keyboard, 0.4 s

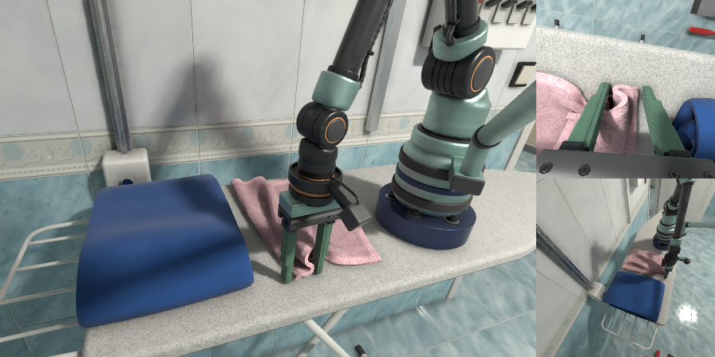R 71 350 361, 0 100 0, -92 0 -40, 43. Camera 1244, 2 47 88, 100 -5 0

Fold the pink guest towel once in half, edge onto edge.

> x6
